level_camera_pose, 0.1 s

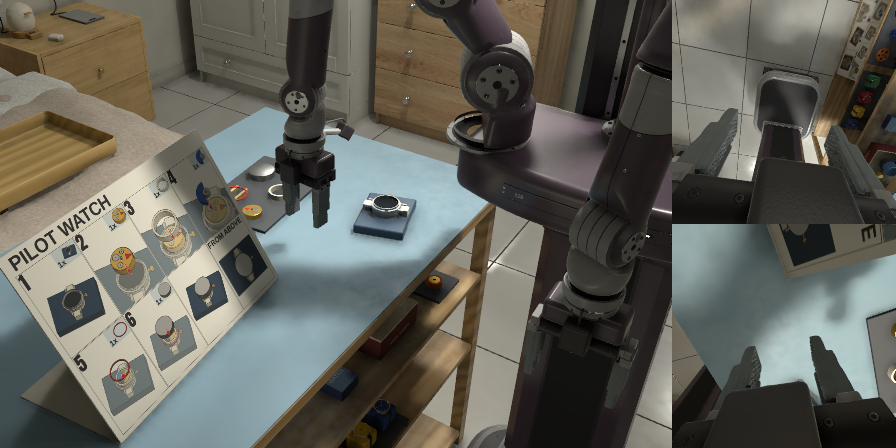R -50 709 1096, 0 100 -1, -77 1 64, 54. L 300 687 680, 0 100 0, -83 0 55, 94. Base. Camera 827, 0 56 83, 100 0 0
R487677524500600499423501564054 L575672420500600500417500555094 B500500500

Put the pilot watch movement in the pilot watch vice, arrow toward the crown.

R481680536500600500422499563054
